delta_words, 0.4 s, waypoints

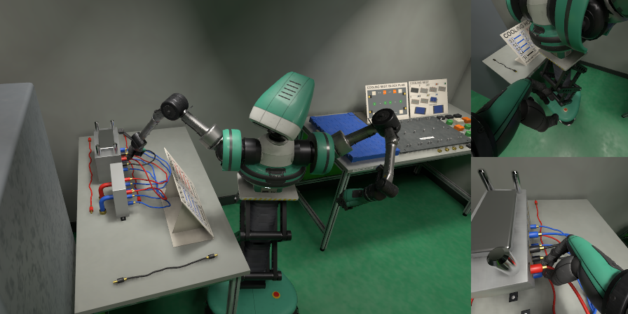R -495 1112 1576, -48 88 -3, 16 12 98, 3, tips 12 32 125, 25 48 125, 7 52 126, -10 42 56, -22 41 52. L 550 951 1107, 17 92 36, 96 -8 -25, 29, tips 15 -25 124, 24 -69 125, 7 -68 125, -10 -40 66, -21 -39 60. Base. Camera 2093, 4 56 83, 100 -8 0

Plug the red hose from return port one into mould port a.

R right 4 down 3 away 1 tipaway 0 close 3t504518494i497493497m499492496r500500500l501499500 L left 3 up 1 near 1 tipaway 0 open 1t500500500i500500500m500499500r500500500l500499499 B500500501
